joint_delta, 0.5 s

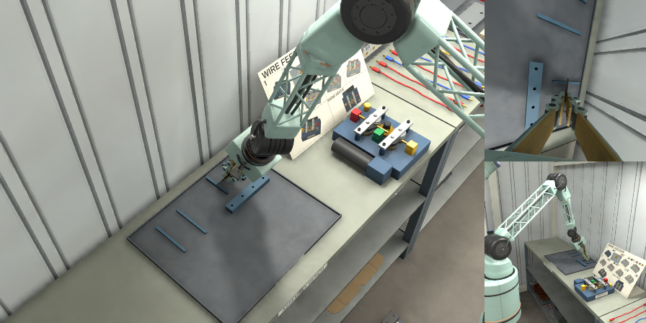R joints -19 51 110 -126 15 52, 890 216 833, 51 -5 -86, 86 1 51, 4. Torso joints 146. Base. Camera 122 929 2099, 46 -46 -76, -73 -69 -3

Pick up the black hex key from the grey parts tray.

R490462559688602131496 B500500500
